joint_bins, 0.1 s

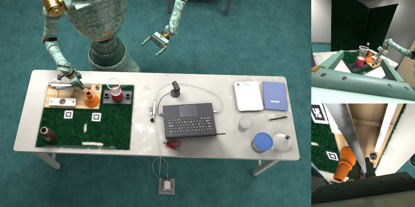R joints -6 21 5 120 67 -106 139, 369 -286 84, 29 23 -93, -95 16 -26, 15. L joints 73 71 -115 107 -130 -54 35, 409 196 255, 37 -93 2, -93 -37 1, 110. Torso joints 341. Base. Camera 1413 -251 1801, -38 18 -91, 44 90 0

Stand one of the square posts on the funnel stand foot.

133 122 108 132 104 121 130 0 128 128 128 128 128 128 128 255 128 128 128 128
